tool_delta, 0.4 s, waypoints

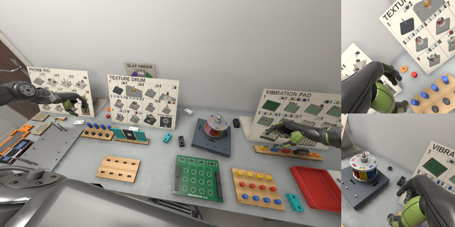R 435 436 239, -37 93 -1, -3 0 100, 28, tips 15 17 124, 15 77 125, 6 43 74, -10 40 66, -21 39 59. L -474 435 408, 0 100 0, -23 0 -97, 44, tips 15 -17 124, 23 -78 126, 6 -73 124, -10 -40 66, -22 -39 60. Base. Camera 610, 0 75 66, 100 0 0

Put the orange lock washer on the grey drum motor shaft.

R500500500500500500500t500500500i500500499m500500500r500500500l500500500 L500500500500500500528t500529498i492472497m500530455r500500500l500500500 B500500500
